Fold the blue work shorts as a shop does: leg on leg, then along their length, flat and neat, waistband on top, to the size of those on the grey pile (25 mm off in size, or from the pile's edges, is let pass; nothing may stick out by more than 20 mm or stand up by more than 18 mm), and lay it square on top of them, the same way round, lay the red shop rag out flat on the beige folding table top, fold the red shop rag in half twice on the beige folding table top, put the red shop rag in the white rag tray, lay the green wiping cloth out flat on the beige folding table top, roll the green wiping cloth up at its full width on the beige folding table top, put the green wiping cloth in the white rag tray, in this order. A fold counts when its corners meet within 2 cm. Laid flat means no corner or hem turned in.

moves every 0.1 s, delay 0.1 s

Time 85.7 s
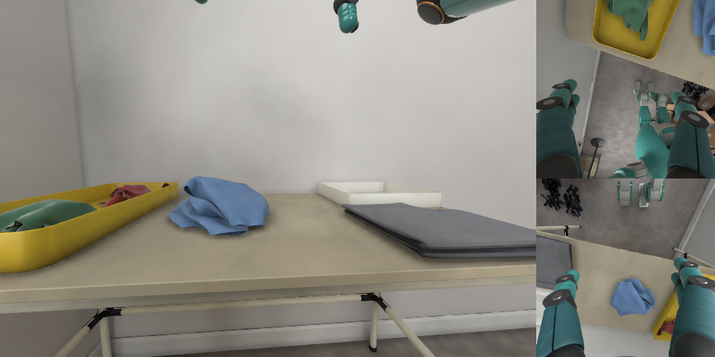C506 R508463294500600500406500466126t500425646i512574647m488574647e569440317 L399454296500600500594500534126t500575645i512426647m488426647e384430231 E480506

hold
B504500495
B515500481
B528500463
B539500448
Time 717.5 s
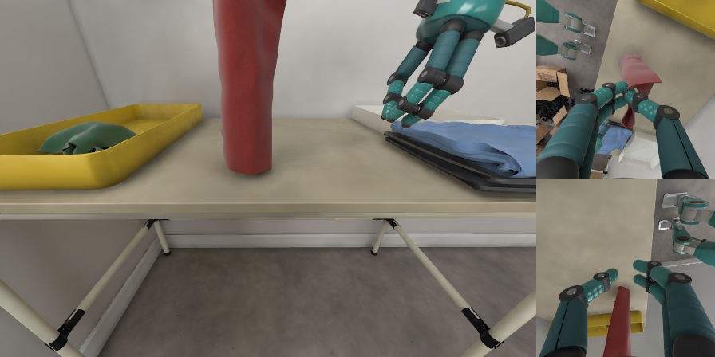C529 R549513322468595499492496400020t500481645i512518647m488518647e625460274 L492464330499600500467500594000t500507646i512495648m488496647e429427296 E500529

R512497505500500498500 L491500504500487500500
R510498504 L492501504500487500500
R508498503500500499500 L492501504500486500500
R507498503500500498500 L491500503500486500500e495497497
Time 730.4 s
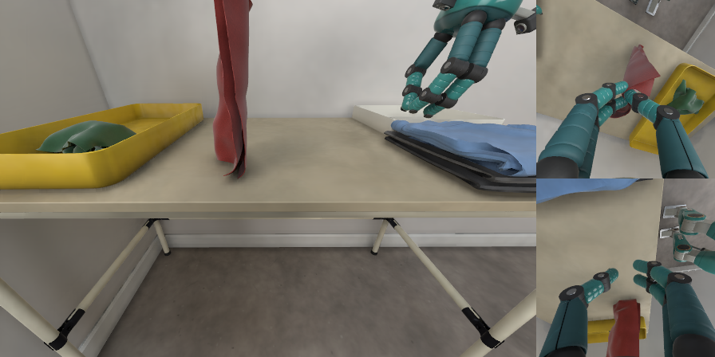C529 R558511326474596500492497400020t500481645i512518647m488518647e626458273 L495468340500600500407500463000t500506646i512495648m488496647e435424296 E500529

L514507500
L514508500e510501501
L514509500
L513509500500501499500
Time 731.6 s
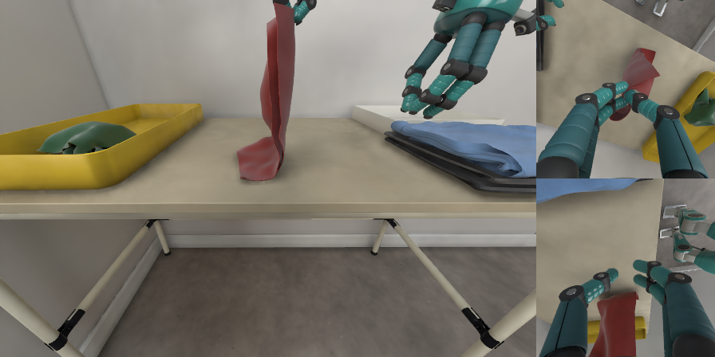C529 R558511326474596500492497400020t500481645i512518647m488518647e626458273 L511482340501600500406501465000t500506646i512495648m488496647e447430299 E500529

L505507500
L502504500
hold
hold
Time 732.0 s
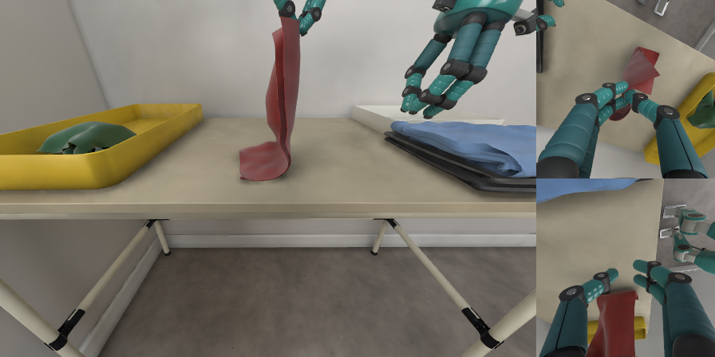C529 R558511326474596500492497400020t500481645i512518647m488518647e626458273 L513485340501600501406501465000t500506646i512495648m488496647e449432300 E500529

hold
hold
hold
hold
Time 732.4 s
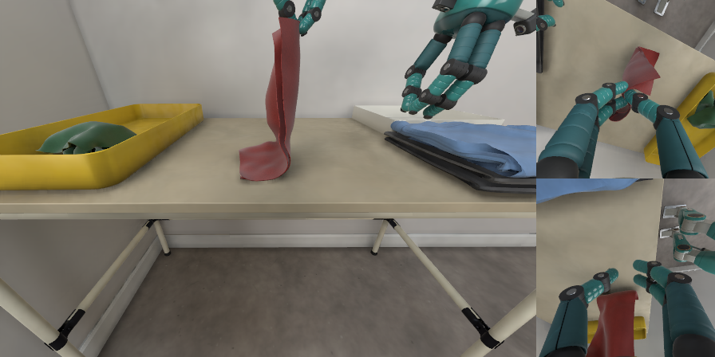C529 R558511326473596500491497400020t500481645i512518647m488518647e626458273 L513485340501600501406501465000t500506646i512495648m488496647e449432300 E500529

hold
hold
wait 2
L504503501
L509507502500501500500
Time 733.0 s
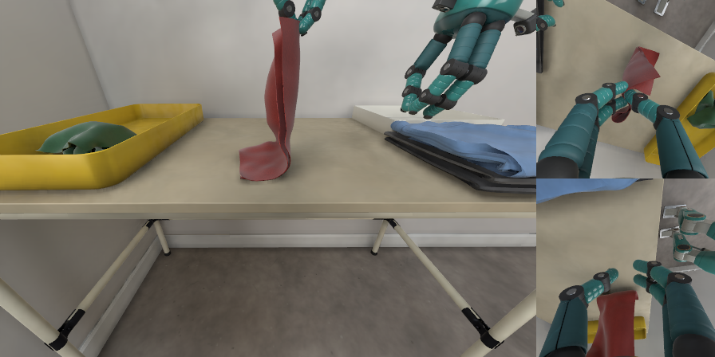C529 R558511326474596500491497400020t500481645i512518647m488518647e626458273 L513485340501600501406501465000t500506646i512495648m488496647e449432300 E500529

L513511502e515503500
L514512503500501500500
L512513503500501500500
L509514503500502500500
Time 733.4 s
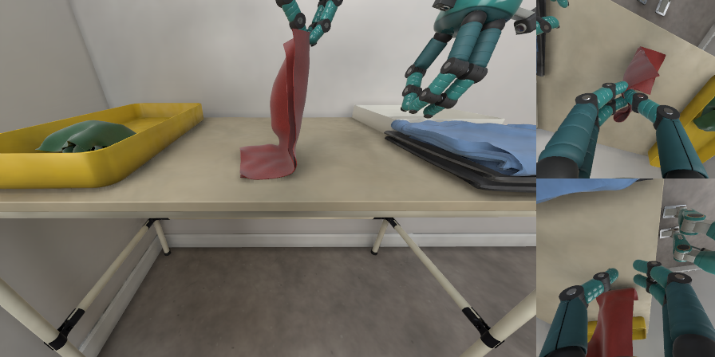C529 R558511326474596500492497400020t500481645i512518647m488518647e626458273 L518489341501600500406501466000t500506646i512495648m488496647e455434300 E500529

L507516502
L504516501500501500500
L501516500500501499500
L498516500500501497500
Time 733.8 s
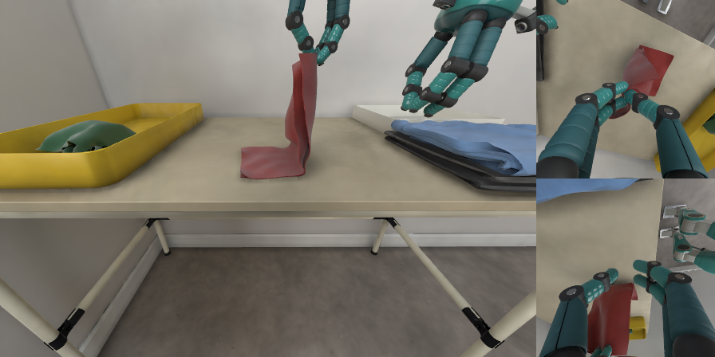C529 R558511326474596500491498400020t500481645i512518647m488518647e626458273 L521495342500600500405500468000t500506646i512495648m488496647e458438301 E500529

L493515500501500495500
L488515499501500494500
L486513498501500492500
L486512498501500491500
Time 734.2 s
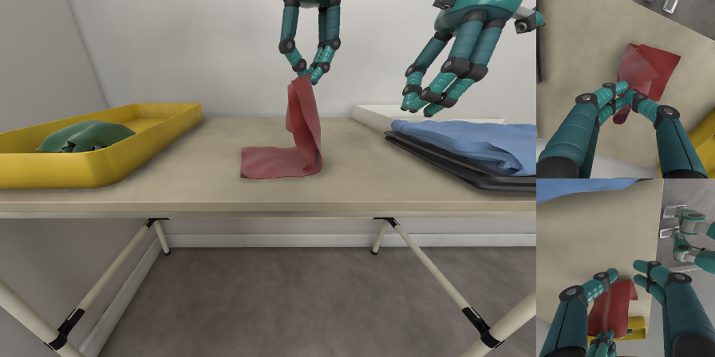C529 R558511326473596500492497400020t500481645i512518647m488518647e626458273 L518502342507600501405507469000t500506646i512495648m488496647e450441303 E500529

L485511498501500490500e464504500
L484511497501500490500
L483511497501500491500
L483511498501500491500
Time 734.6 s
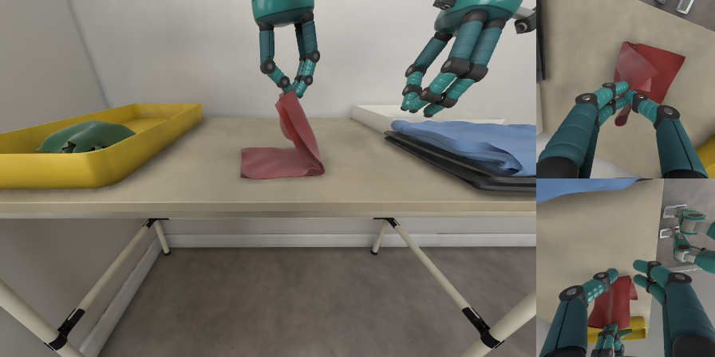C529 R558511326473596500491498400020t500481645i512518647m488518647e626458273 L512507340521598503407521470000t500506646i512496648m488497646e434444303 E500529

L484511498501500490500
L485512497501500490500
L486513498501500491500
L487514499501500492500
